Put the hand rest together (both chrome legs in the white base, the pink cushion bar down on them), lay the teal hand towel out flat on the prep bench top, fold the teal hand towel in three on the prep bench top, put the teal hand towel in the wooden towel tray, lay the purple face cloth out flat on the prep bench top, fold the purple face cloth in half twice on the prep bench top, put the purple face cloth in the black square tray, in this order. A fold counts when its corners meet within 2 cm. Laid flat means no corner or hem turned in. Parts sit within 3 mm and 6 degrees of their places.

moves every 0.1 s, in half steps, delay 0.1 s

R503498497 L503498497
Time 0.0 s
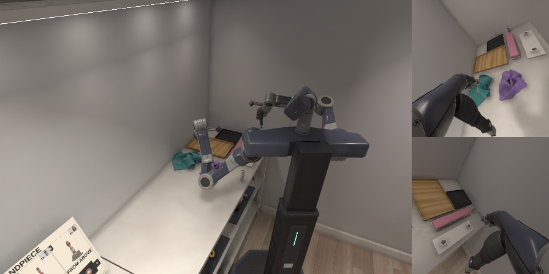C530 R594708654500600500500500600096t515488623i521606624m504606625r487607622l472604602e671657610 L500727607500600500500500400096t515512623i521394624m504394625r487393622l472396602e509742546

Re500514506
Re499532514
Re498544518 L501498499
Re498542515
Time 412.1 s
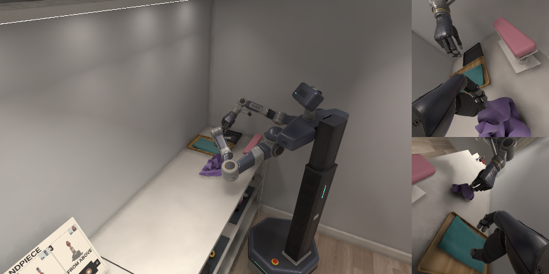C530 R546751705471596506443488418046t515516625i524577625m506577625r490540567l479539560e643726705 L532762646500600499476499403000t515461625i524450625m506450626r490457556l478458551e538727548

L503498500
hold
hold
hold
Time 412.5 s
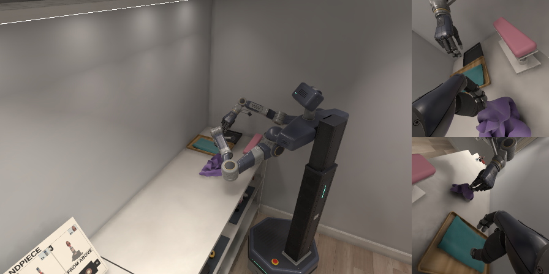C530 R545751705471596506443488418046t515516625i524577625m506577625r490540567l479539560e643726705 L532762646500600499476499403000t515461625i524450625m506450626r490457556l478458551e538727548

hold
L501494499
L500486497
L497476494
L495468491
L493460490
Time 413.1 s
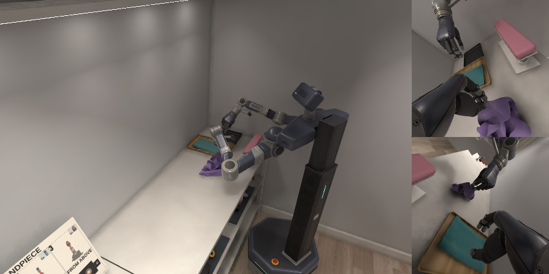C530 R545751705471596506443488418046t515516625i524577625m506577625r490540567l479539560e643726705 L532759645500600499476499403000t515461625i524450625m506450626r490457556l478458551e538725548

L494456487e496474498
L492458485
L492458485
L494456484
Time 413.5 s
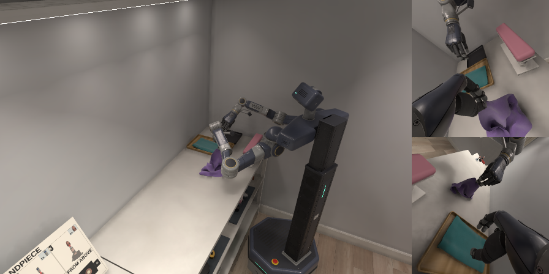C530 R545751705471596506443488418046t515516625i524577625m506577625r490540567l479539560e643726705 L529750643500600499476499403000t515461625i524450625m506450626r490457556l478458551e537721547

L494454484
L494454484e499472496
L492456485
L492456485
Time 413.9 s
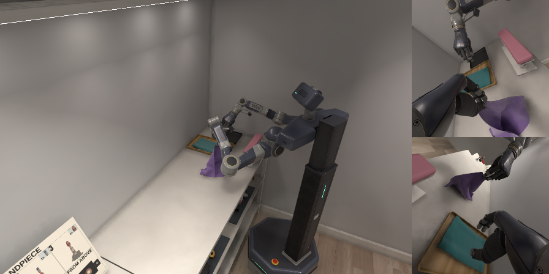C530 R545751705471596506443488418046t515516625i524577625m506577625r490540567l479539560e643726705 L527740639500600499476499403000t515461625i524450625m506450626r490457556l478458551e537716546

L492456485
L492456488
L492454491501498499500e497476503
L498454491504498499500
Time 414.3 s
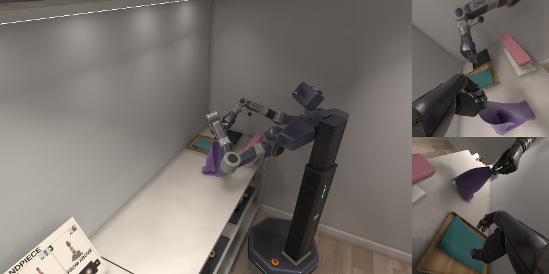C530 R545752705471596506443488418046t515516625i524577625m506577625r490540567l479539560e643726705 L525731636500600499476499403000t515461625i524450625m506450626r490457556l478458551e537711546

L502454490507496499500
L500452492507496499500
L498452491507496499500e501482499
L497452494507496499500
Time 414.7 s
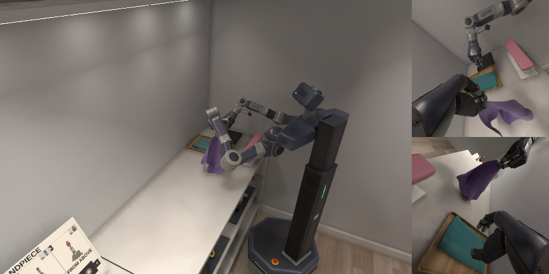C530 R546751705471596506443488418046t515516625i524577625m506577625r490540567l479539560e643726705 L524721634501600504478504402000t515461625i524450625m506450626r490457556l478458551e537708545

L499454493509496498500
L500454492509496498500
L500454492507496499500e503482497
L499452490507496499500
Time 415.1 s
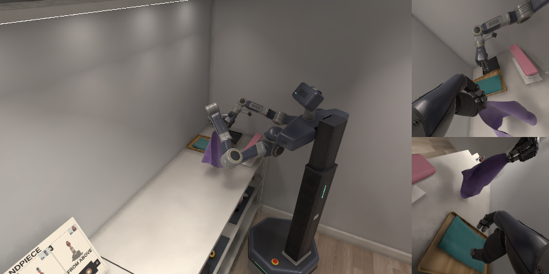C530 R545752705471596506443488418046t515516625i524577625m506577625r490540567l479539560e643726705 L523711633502599510482510402000t515461625i524450625m506450626r490457556l478458551e538705544

L499452490507496499500
L499456490507496499500
L500464492506498500500e503486497
L502474496504498499500
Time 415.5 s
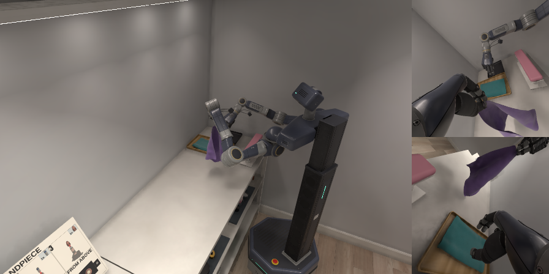C530 R546751705471596506443488418046t515516625i524577625m506577625r490540567l479539560e643726705 L522700631502599515485516402000t515461625i524450625m506450626r490457556l478458551e539701544

L504484499
hold
L503496500
hold
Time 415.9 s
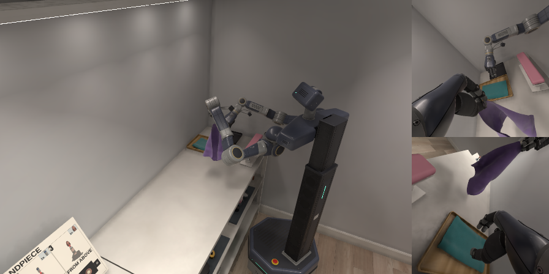C530 R546752705471596506443489418046t515516625i524577625m506577625r490540567l479539560e643725705 L522697631503598517486518403000t515461625i524450625m506450626r490457556l478458551e539699543

hold
hold
hold
hold
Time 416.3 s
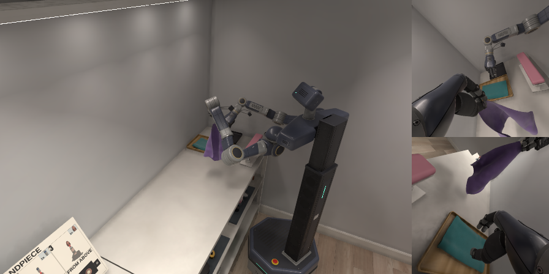C530 R545752705471596506443488418046t515516625i524577625m506577625r490540567l479539560e643725705 L522697631503598517486518403000t515461625i524450625m506450626r490457556l478458551e539699543

hold
hold
hold
hold
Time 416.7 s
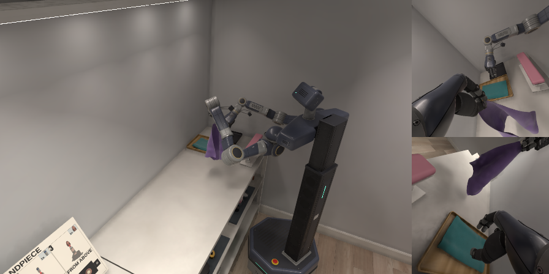C530 R545751705471596506443488418046t515516625i524577625m506577625r490540567l479539560e643725705 L522697631503598517486518403000t515461625i524450625m506450626r490457556l478458551e539699543

hold
hold
hold
hold
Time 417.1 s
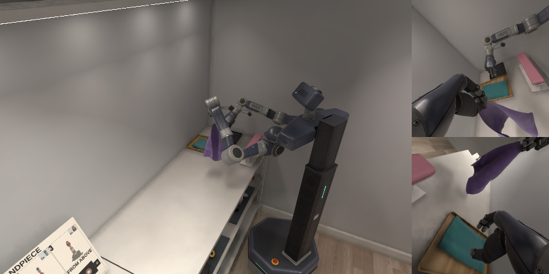C530 R545751705471596506443488418046t515516625i524577625m506577625r490540567l479539560e643725705 L522697631503598517486518403000t515461625i524450625m506450626r490457556l478458551e539699543

hold
hold
hold
hold
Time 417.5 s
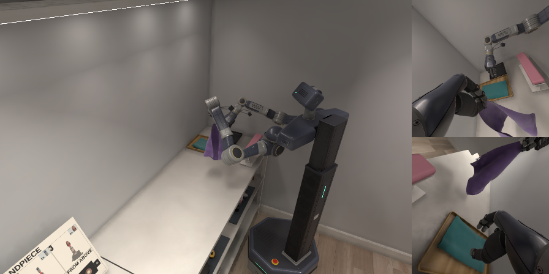C530 R545751705471596506443488418046t515516625i524577625m506577625r490540567l479539560e643725705 L522697631503598517486518403000t515461625i524450625m506450626r490457556l478458551e539699543

B499503503
B494513511
B488526522
B482538532
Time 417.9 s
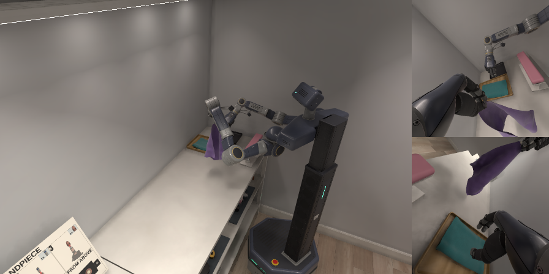C530 R543752702471596505445488418046t515516625i524577625m506577625r490540567l479539560e640725703 L521696628502599517487517402000t515461625i524450625m506450626r490457556l478458551e539699540

B478546539
L498502489503500500500 B476550542
B477549543
B478545540
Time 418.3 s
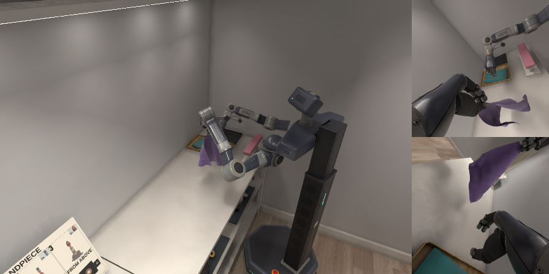C530 R522751668471596503454489412046t515516625i524577625m506577625r490540567l479539560e619725682 L508697592501598518498518402000t515461625i524450625m506450626r490457556l478458551e537700507

L507496510 B482537533
B487527523
B494514512
B498507506
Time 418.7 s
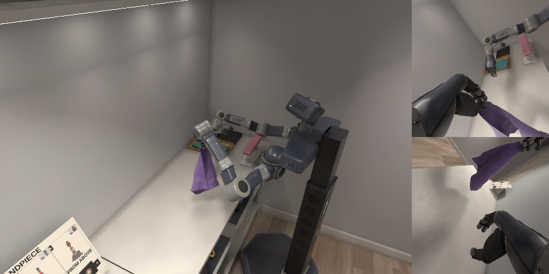C530 R507751637471596500464489407046t515516625i524577625m506577625r490540567l479539560e603725661 L501697560499598518508519402000t515461625i524450625m506450626r490457556l478458551e538699479

R505502509499500501500 B499512510
B497525520
R497496484 B495538530
B493547537
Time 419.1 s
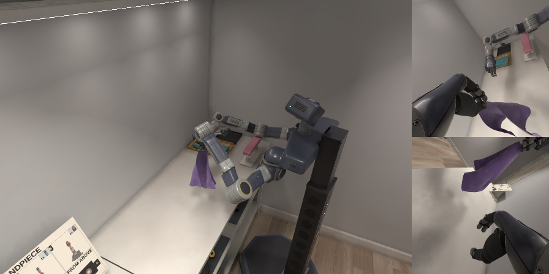C530 R502752630470595497467487407046t515516625i524577625m506577625r490540567l479539560e596726654 L499696553497599517511517402000t515461625i524450625m506450626r490457556l478458551e538699470

B492552541
B492552541
B492548538
B493542534
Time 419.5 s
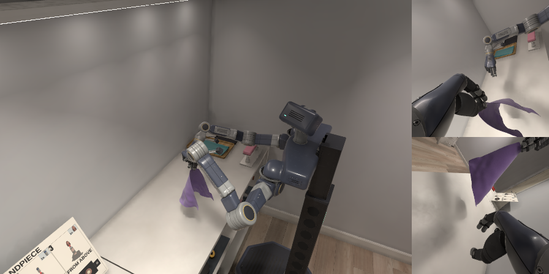C530 R482752590471596495479489403046t515516625i524577625m506577625r490540567l479539560e573725628 L488697512496598518524518405000t515461625i524450625m506450626r490457556l478458551e538700439

B495533527
B498521517
R504500504 B499508507
hold
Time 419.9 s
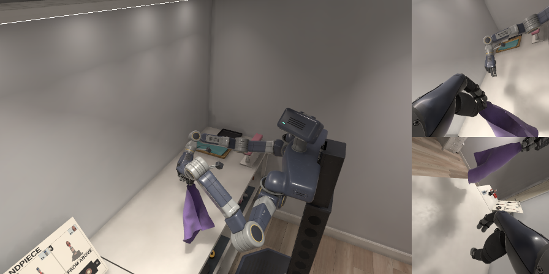C530 R473751564471596493487489401046t515516625i524577625m506577625r490540567l479539560e560726610 L485697487494598518531519407000t515461625i524450625m506450626r490457556l478458551e541699418

hold
hold
hold
hold
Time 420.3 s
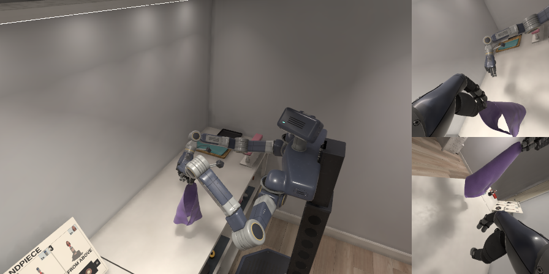C530 R474752565471595492487488402046t515516625i524577625m506577625r490540567l479539560e560726610 L486696489494598517531518407000t515461625i524450625m506450626r490457556l478458551e541699418

hold
hold
hold
R503498500 L504498502
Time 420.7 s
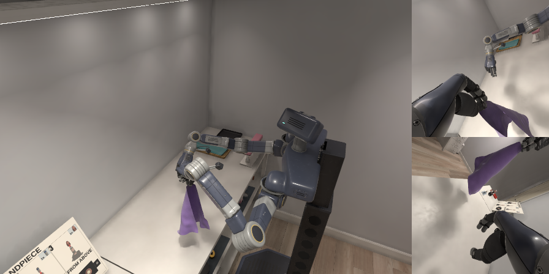C530 R473752564471595493487488401046t515516625i524577625m506577625r490540567l479539560e560726609 L486697487494598517532518407000t515461625i524450625m506450626r490457556l478458551e541699417

hold
hold
hold
hold
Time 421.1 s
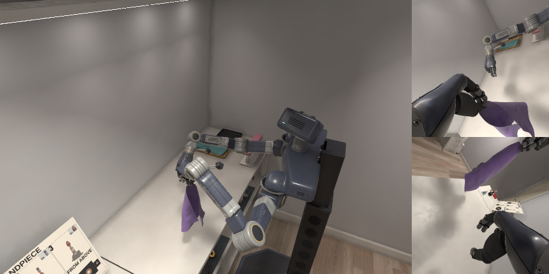C530 R473752564471595493487488402046t515516625i524577625m506577625r490540567l479539560e560725609 L486697487494598517532518407000t515461625i524450625m506450626r490457556l478458551e541700418

hold
hold
hold
hold
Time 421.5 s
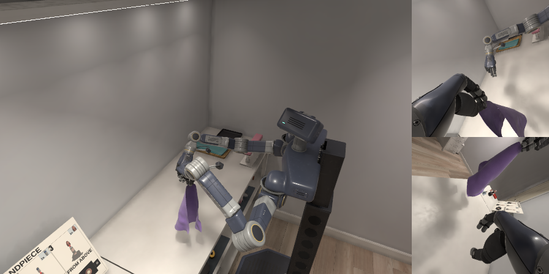C530 R473751564471595492487488402046t515516625i524577625m506577625r490540567l479539560e560725609 L486697488494598517532518407000t515461625i524450625m506450626r490457556l478458551e541700418

hold
hold
hold
hold
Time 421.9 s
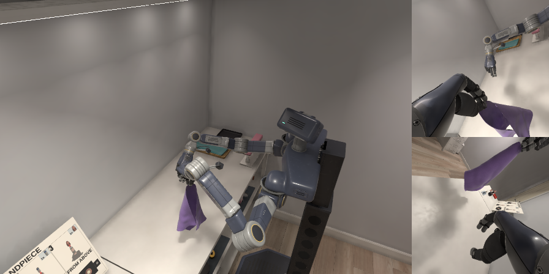C530 R473751564471595492487488402046t515516625i524577625m506577625r490540567l479539560e560725609 L486697488494598517532518407000t515461625i524450625m506450626r490457556l478458551e541700418

hold
hold
hold
hold
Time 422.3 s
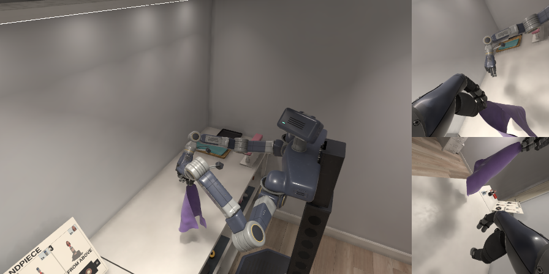C530 R473752564471595492487488402046t515516625i524577625m506577625r490540567l479539560e560725609 L486697488494598517532518407000t515461625i524450625m506450626r490457556l478458551e541700418

hold
hold
hold
hold
